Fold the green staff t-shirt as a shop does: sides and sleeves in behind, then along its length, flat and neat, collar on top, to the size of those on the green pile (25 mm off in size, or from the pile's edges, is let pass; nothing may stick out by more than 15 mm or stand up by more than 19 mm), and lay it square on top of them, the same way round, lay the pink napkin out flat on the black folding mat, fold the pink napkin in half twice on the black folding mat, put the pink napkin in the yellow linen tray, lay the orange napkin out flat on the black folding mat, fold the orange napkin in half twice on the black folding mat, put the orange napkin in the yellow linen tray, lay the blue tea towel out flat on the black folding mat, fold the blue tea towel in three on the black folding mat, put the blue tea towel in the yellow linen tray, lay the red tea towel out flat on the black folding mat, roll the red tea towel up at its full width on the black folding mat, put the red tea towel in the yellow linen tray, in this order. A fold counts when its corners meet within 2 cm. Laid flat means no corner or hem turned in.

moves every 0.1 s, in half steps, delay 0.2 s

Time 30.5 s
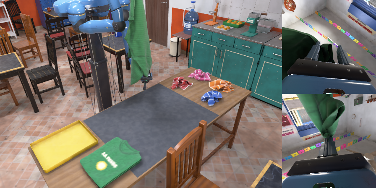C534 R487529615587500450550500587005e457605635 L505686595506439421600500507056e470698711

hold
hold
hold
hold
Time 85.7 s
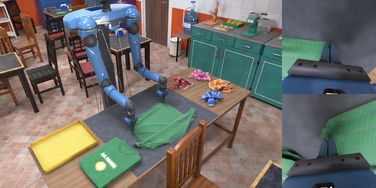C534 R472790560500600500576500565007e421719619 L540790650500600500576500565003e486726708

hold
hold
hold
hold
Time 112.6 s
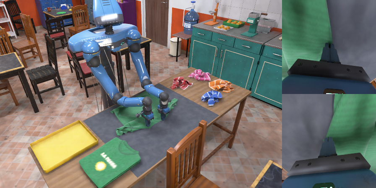C534 R504786567501600499435502576009e442751613 L536790590499600500565501424006e504747661

R502498498498500500500
hold
hold
hold
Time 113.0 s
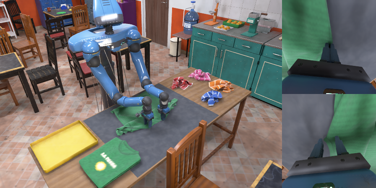C534 R505786566502600497435503576040e442751613 L537790590499600500565501424006e504747661

R508512496504500504500
R514520496508500506500
R510522498508500506500
R504520498506500504500
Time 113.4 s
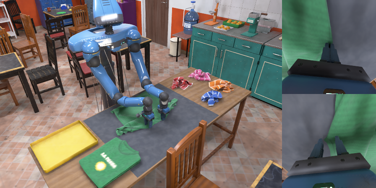C534 R506787566500600499435501576040e443750613 L536790590500600500565500424005e504747661

R500518498504500502500
R500514500504500502500
hold
R500510500500500500494 L500508500500500500495
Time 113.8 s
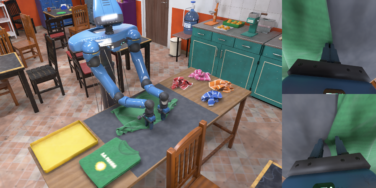C534 R506790566497600504435496576040e445748611 L536790590500600500565500424005e504747661

hold
hold
hold
R500508498498500500492
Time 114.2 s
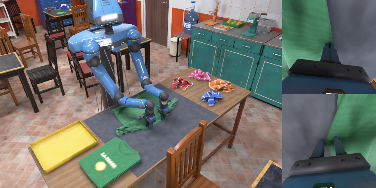C534 R506791566497600505435494576034e446747610 L536790590500600500565500424005e504747661

hold
R502508498500500500494
hold
R500508498498500500493
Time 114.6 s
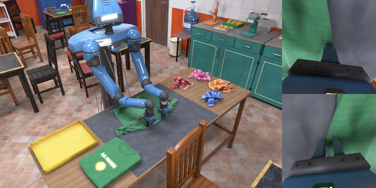C534 R506791566496600504435494576022e446747610 L536790590500600500565500424002e504747661

hold
hold
R500508498500500498494
hold
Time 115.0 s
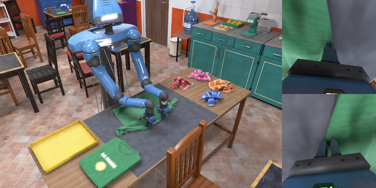C534 R506791566496600504435495576016e446747611 L536790590500600500565500424002e504747661

hold
hold
R500510498500500500494
R500510498500500500494
hold
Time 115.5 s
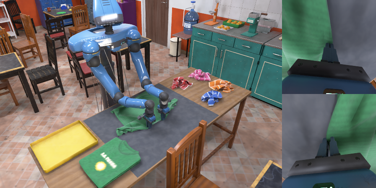C534 R506791566497600504435495576012e445748610 L536790590500600500565500424002e504747661

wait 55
R504492494492500494500 L504492494494500494500
R508474490484500488500 L510476490488500490500
R514462486480500484500 L514462486486500488500
R518460486480500482500 L518460482486500488500
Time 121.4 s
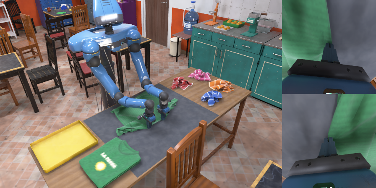C534 R507790566499600502435498576004e445748611 L537790589501600498565498424002e504748661

R522472482480500484500 L522472478484500486500
R528488476480500484500 L526488474482500484500
R536496471482498484500 L534496471482500484500
R543496465482500484500 L541496465482500484500
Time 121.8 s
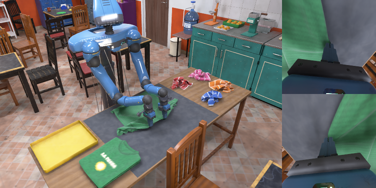C534 R511782562511599487436517575004e443751614 L541782585511599487564483425002e503749662

R547496461480500484500 L545494461480500484500
R551496459480500484500 L547494461480500484500
R553496459480500484500 L547496461480500484500
R553494457480500484500 L549498461480500482500
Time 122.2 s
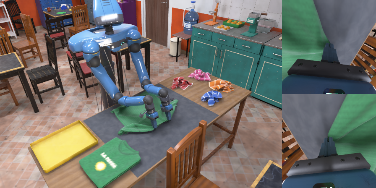C534 R520781554523594473439535571004e444751614 L549781577522594474561465428002e504749662

R549494457482500484500 L549496461480500482500
R547496457482500484500 L549494459480500484500
R547498457480500484495 L551498457480500484500
R551504457482500484500 L555504457482500484500
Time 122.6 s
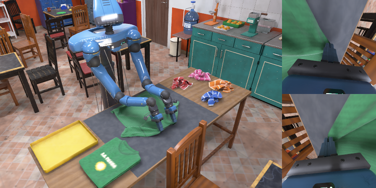C534 R531780545533586461444551565004e447747612 L560781569534586461555448434002e505747662

R555510453482500484500 L557510455482500484500
R557516451482500484500 L557512453482500484500
R553516455482500484500 L551514457482500486500
R547514461482500484500 L545512461480500486500
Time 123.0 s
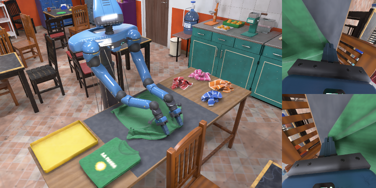C534 R542781535543575450451566557003e451742610 L571781559543575450548434442002e509743659

R534510471482500484500 L534510471480500484500
R522504480484500486500 L522506482484500486500
R510502492490500490500 L510502492490500492500
R502500498 L504500498
